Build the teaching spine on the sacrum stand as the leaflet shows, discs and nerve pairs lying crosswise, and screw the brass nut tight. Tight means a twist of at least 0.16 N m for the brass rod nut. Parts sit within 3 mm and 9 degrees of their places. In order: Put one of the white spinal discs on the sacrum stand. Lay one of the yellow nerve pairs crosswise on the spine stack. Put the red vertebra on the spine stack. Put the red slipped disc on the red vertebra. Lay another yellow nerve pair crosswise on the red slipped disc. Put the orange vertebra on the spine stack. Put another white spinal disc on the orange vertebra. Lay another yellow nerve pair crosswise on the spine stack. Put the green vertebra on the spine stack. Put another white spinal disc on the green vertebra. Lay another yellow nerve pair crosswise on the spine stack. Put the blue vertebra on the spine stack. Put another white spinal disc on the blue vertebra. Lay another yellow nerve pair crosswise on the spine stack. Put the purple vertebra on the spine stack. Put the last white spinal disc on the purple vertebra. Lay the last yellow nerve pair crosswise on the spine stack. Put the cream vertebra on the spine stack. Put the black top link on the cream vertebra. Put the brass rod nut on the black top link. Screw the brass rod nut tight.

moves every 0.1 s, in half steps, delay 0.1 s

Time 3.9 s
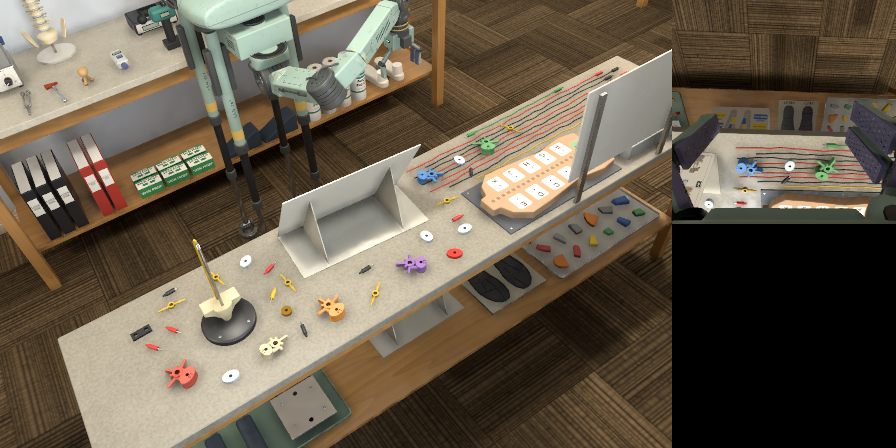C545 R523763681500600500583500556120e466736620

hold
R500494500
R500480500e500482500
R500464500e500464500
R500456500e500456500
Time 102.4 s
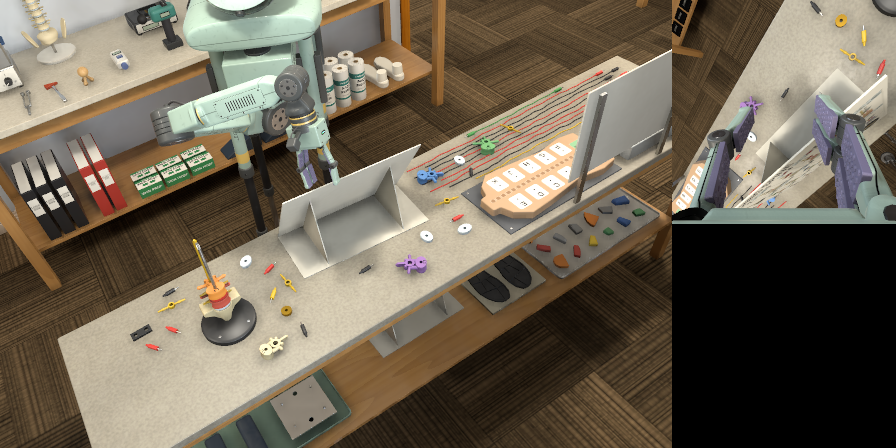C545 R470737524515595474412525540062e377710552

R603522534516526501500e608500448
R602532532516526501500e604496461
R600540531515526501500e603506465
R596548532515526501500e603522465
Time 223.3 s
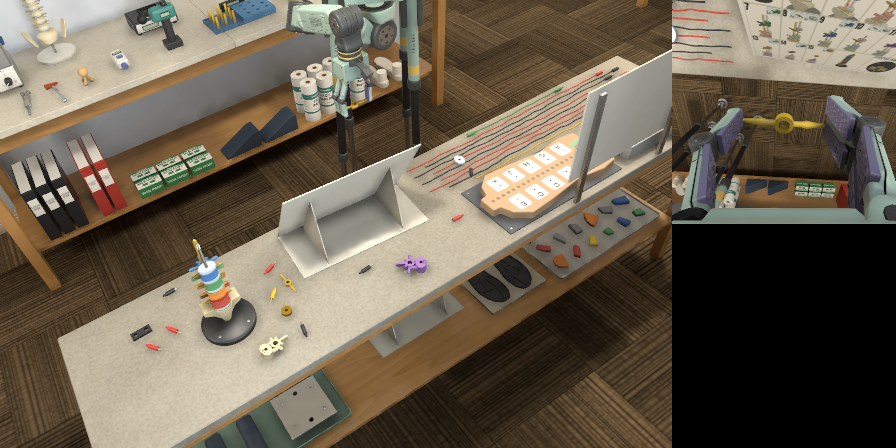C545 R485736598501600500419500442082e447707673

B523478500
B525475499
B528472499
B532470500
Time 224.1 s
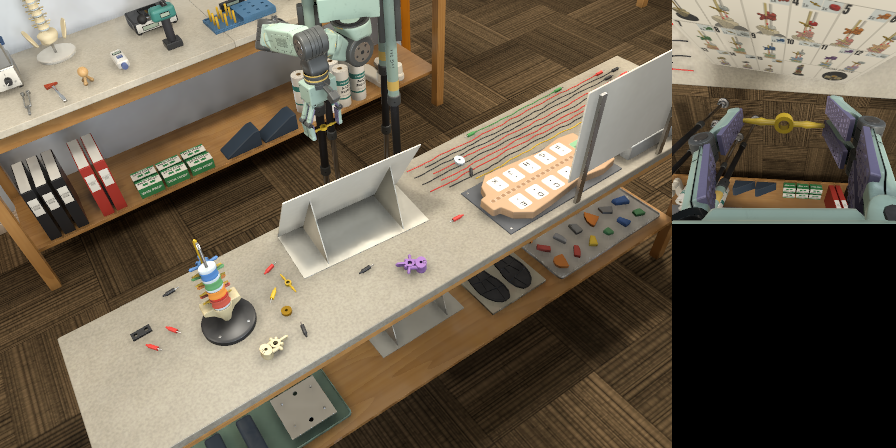C545 R461736572501600500419501442082e422707646

B544458499
B545456500
B545456500
B545456500
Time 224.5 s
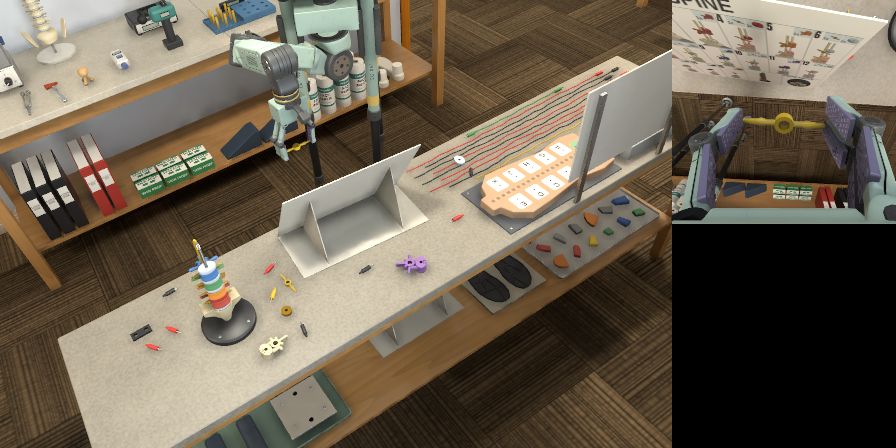C545 R442736552501600500419501442082e403707626

B545456499
B545456499
B545457499
B544458500
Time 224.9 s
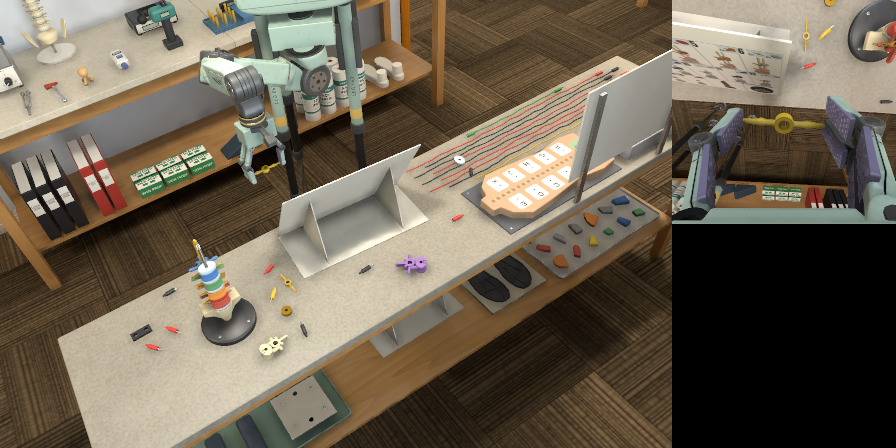C545 R423736532501600500418501442082e385707606

B542459500
B540461500
B538463500
B535466500
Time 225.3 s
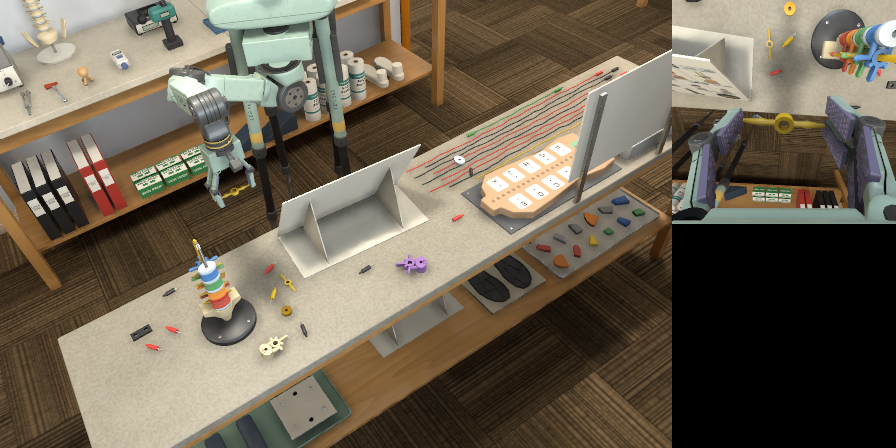C545 R406736513501600500418501442082e368707588

B533468499
B529471499
B526474500
B522478500
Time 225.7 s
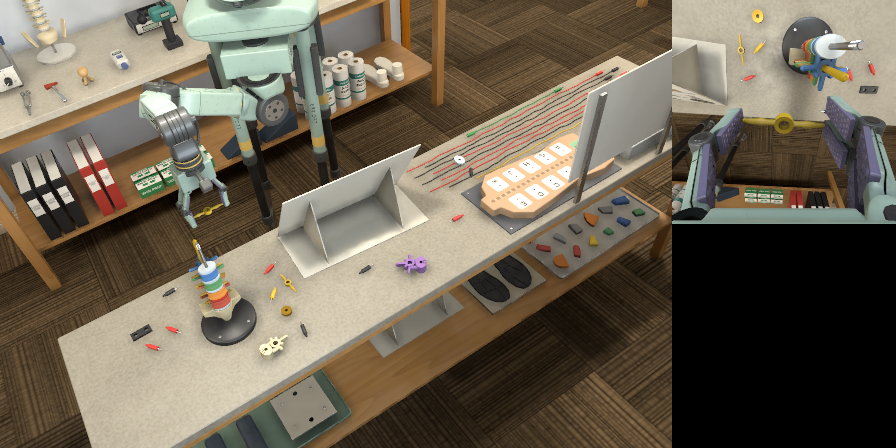C545 R393736499501600500418501442082e355707575

B519482500
B515486500
B511490500
B507494500
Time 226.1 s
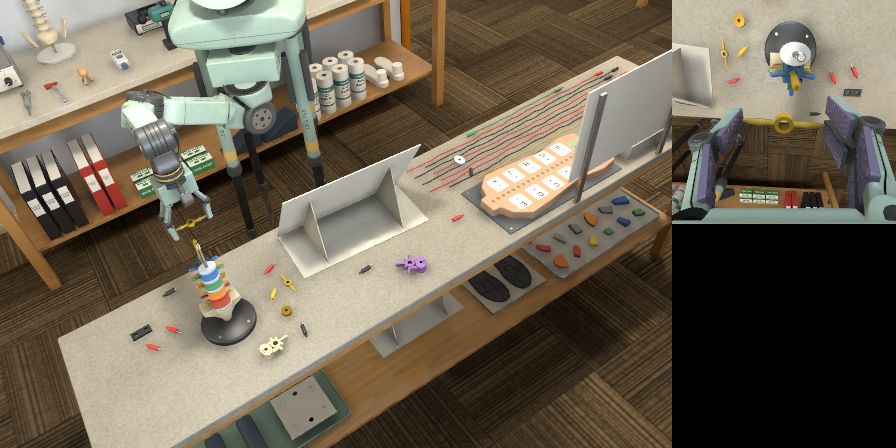C545 R386736491501600500418501442082e349707568

hold
hold
hold
hold
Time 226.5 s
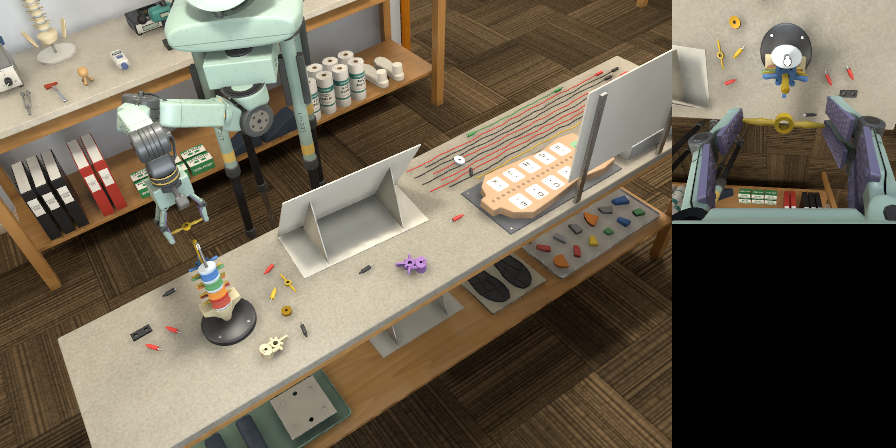C545 R385736490501600500418501442082e349707567

hold
R507510486500498500500
R515518474
R517522472500498500500
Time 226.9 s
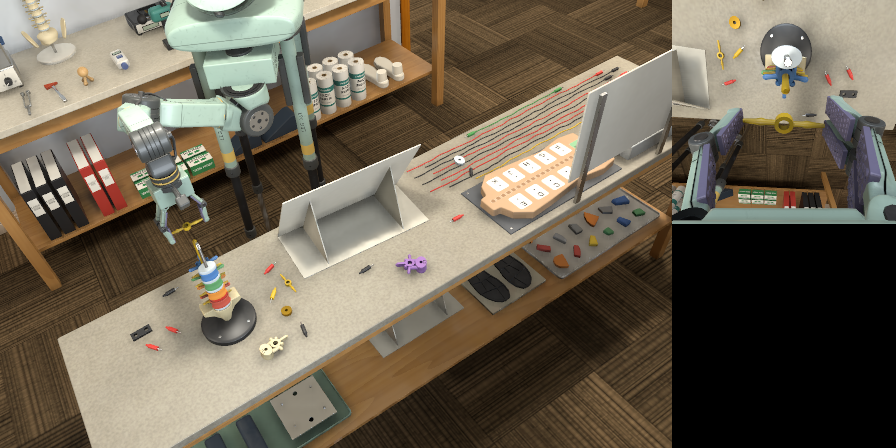C545 R386737489501600500419501442082e350708565

R514518479500498500500
R508514488
R504512497
R500512500
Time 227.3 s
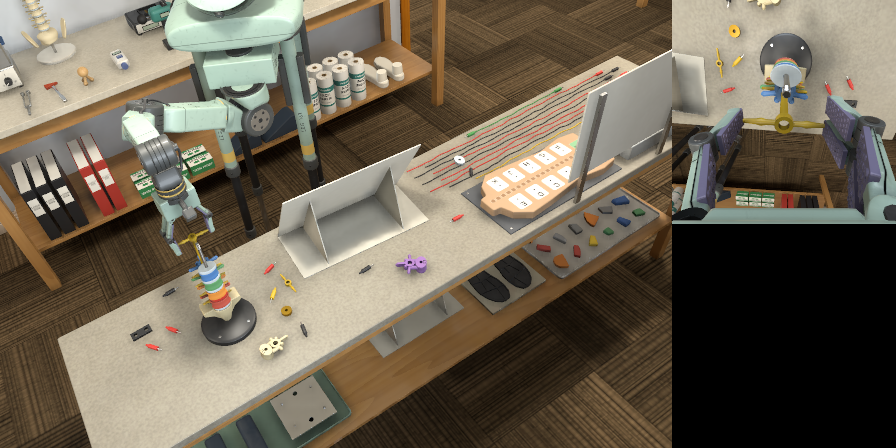C545 R388741485501600500419501441082e351710562

R500514500
R500518500
R498520500
R500526500
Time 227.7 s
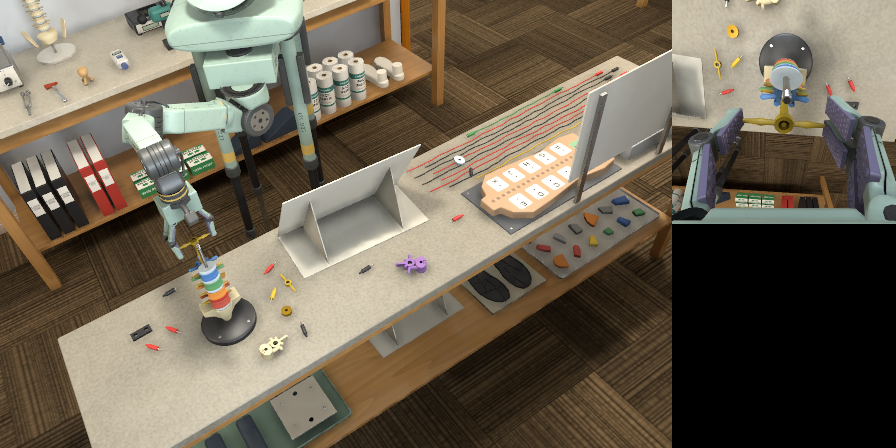C545 R388745485501600500419501441082e350711562

R500534500
R500550500
R500560500
R500556500
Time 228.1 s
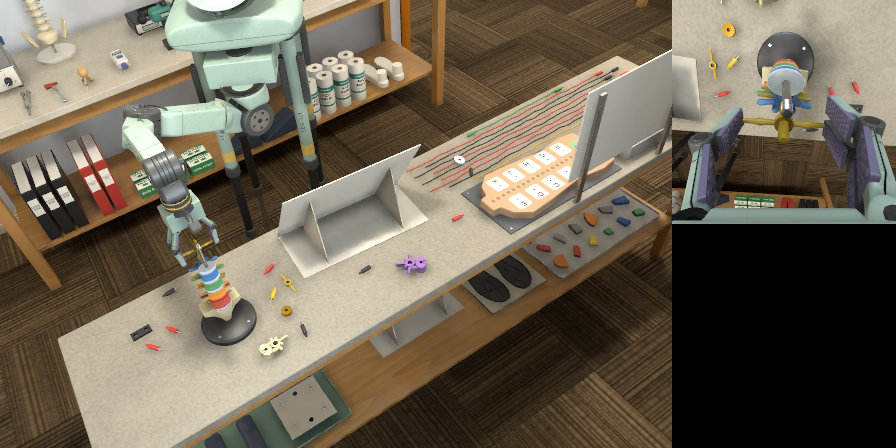C545 R388754485501600500419501441082e347716562

R500544500
R500528500
R500516500
hold
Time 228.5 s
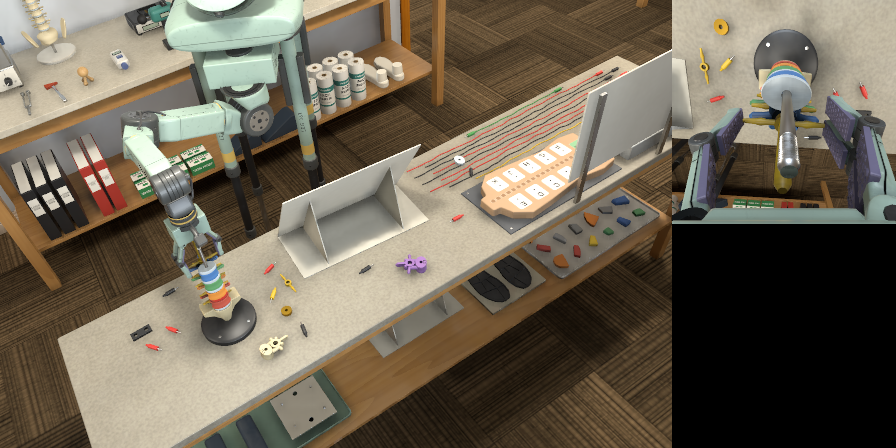C545 R388762485501600500419501441082e345719562

hold
R500500500500500500510
hold
hold
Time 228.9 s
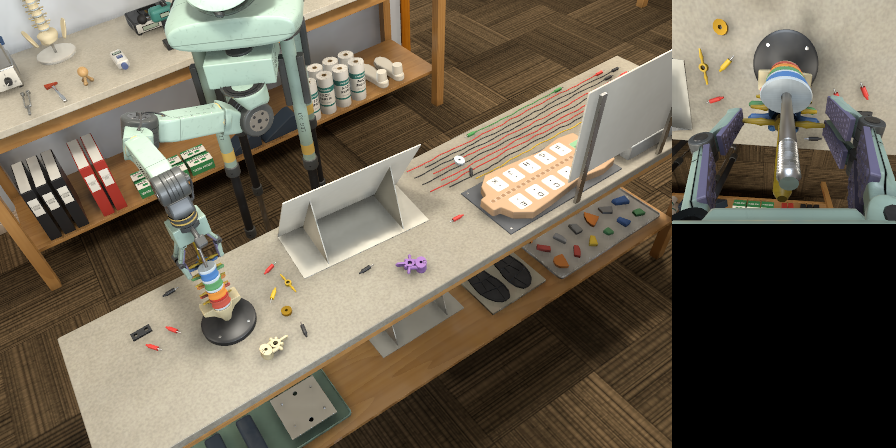C545 R388762485501600500419501441086e345719562

hold
R500498500
R503486495
R511472484
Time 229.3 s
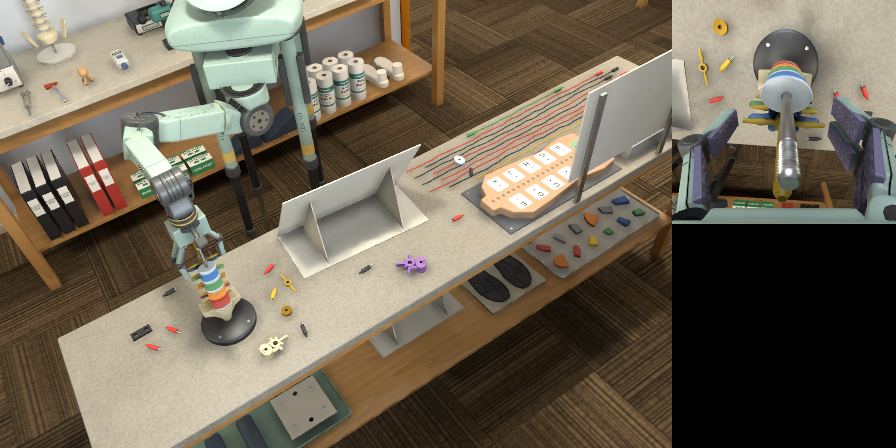C545 R388762485501600500419501441092e346718562

R529470453
R551476429500498500503
R571486427500496500500
R583492445498494500495
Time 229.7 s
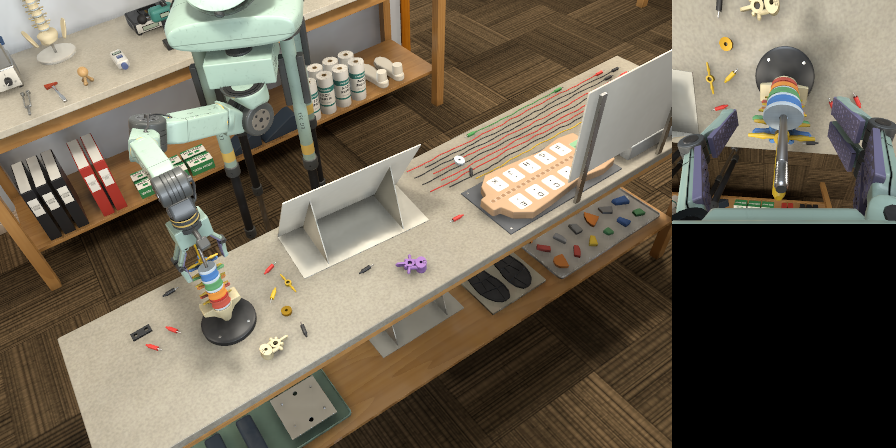C545 R396756474501600501420501440093e360717551

R593502485498488502500
R600512523498482500489
R602516541498480500500
R600516543500482500496
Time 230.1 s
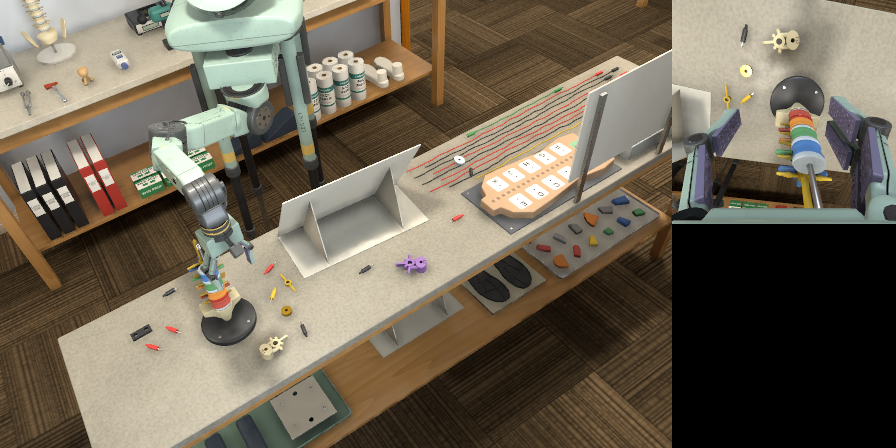C545 R416757472501600500426501432084e369717546

R602516543500482500500
R604518542500480498496
R602518543500480498500
R602518543502480500496
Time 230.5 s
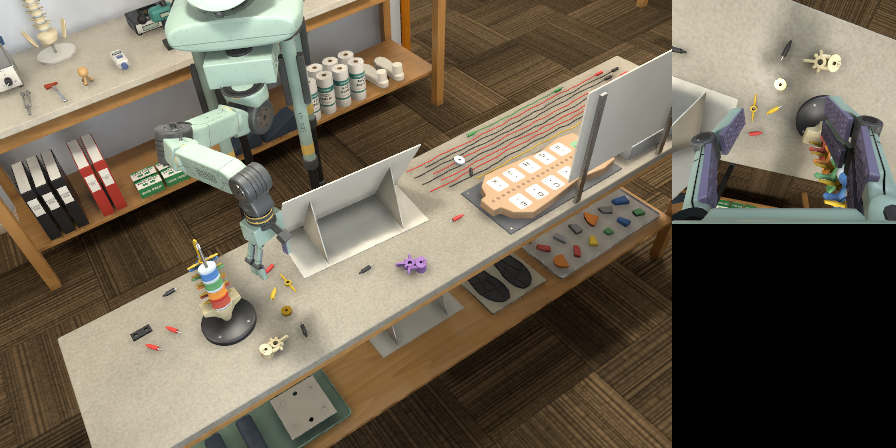C545 R438761481500600500437500423077e376718543

R598518541502482500500
R600518541500482498496
R600518543500482498500
R600516541500482500496
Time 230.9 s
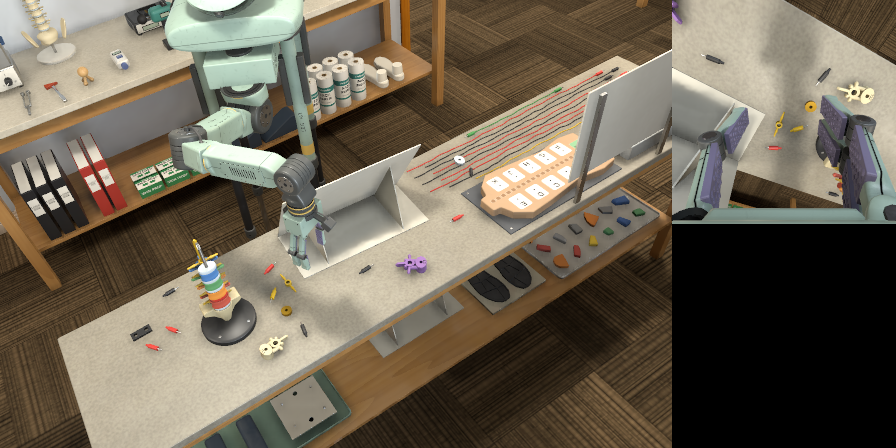C545 R460765490500600500448500414070e387719539

R602516541500480500500
R602518543500480500496
R600518543500482498500
R600518541500482498496
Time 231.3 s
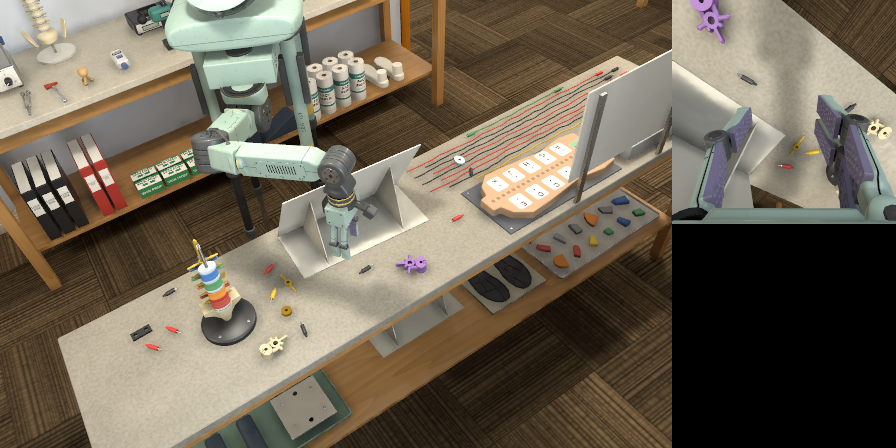C545 R483769499500600500461500408063e403721536

R600516541500480498500
R600518543500480500496
R602518543500482500500
R600516541500482498497
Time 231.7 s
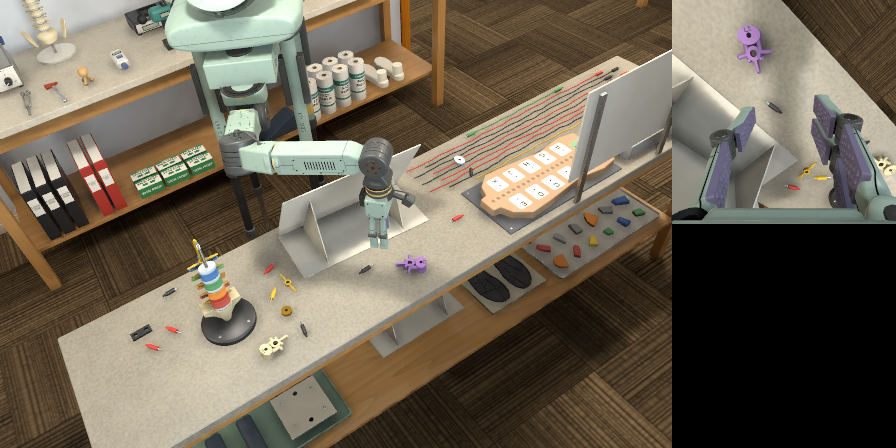C545 R505772508500600501475501403056e423724537

R584514534500484498500
R569512529500486498500
R544508518498492498500
R522504510498496498500
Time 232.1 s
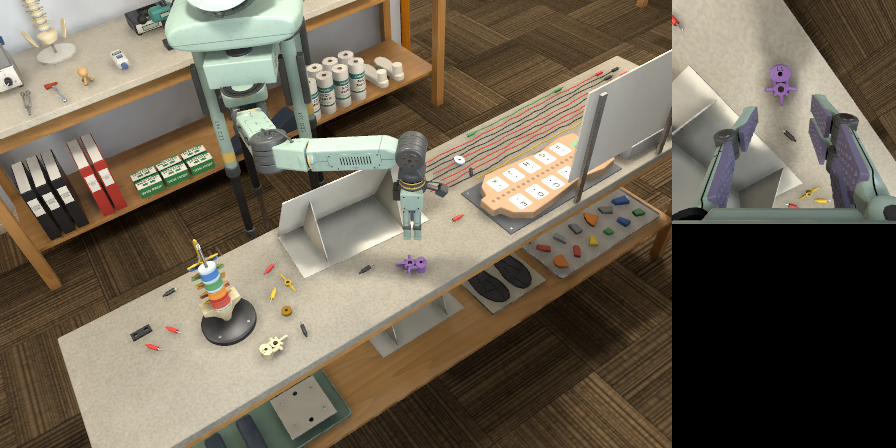C545 R522775515500600501486501401054e436726540

R509502504
hold
hold
hold
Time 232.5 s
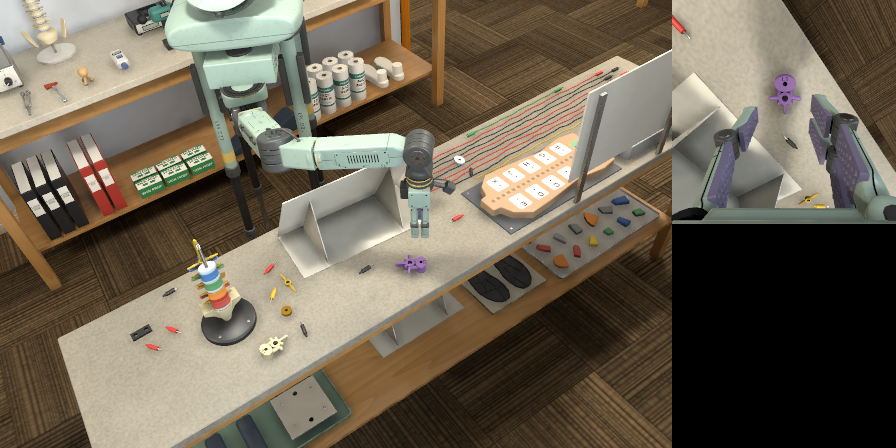C545 R524776516501600500487500401054e437726541

Re500492502
Re502474508
R500498500e503456516
Re504452520
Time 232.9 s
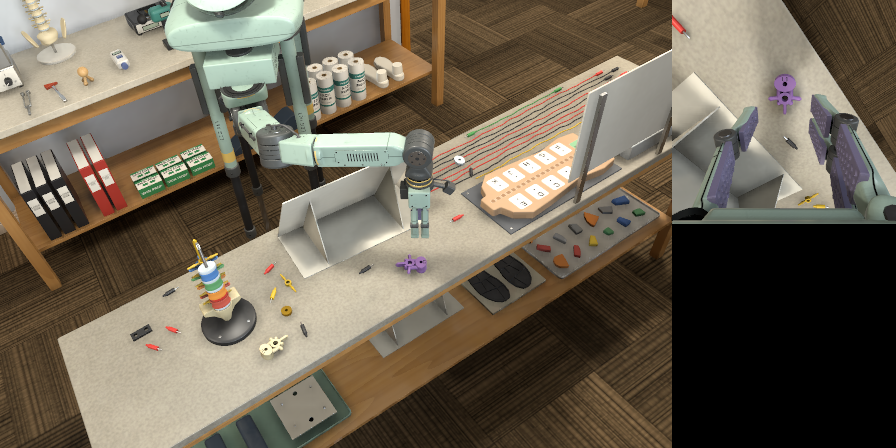C545 R524776516500600500487500401054e437721543

Re506456521
Re509458523
Re508464521
hold
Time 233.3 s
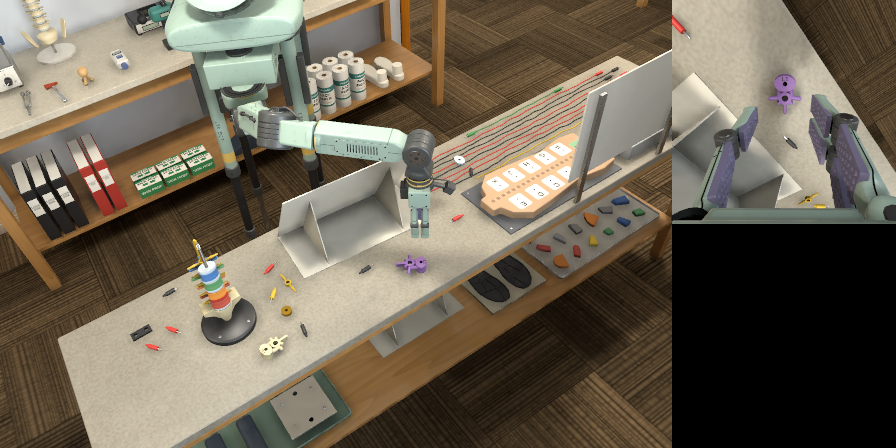C545 R524776516501600500487500401054e439712547

hold
hold
R500520500
R500542500e496528482
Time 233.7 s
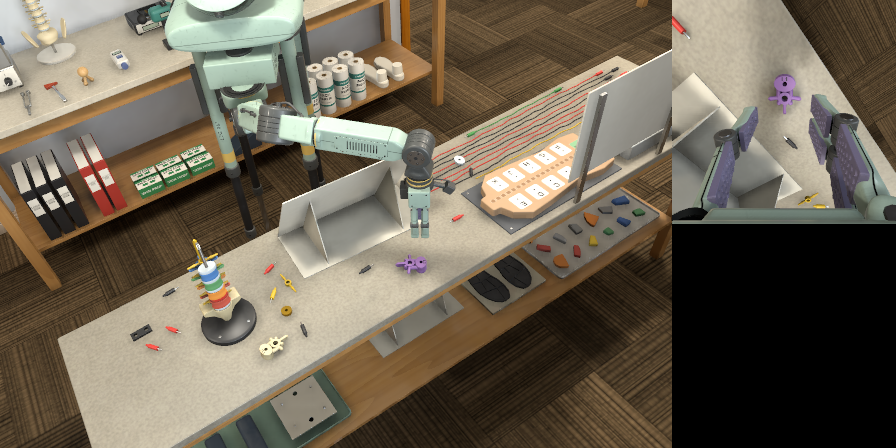C545 R524777516501600500487500401054e439712547

R498574500e492552469
R498592500e494556471
R500596500500500500500
R500582500
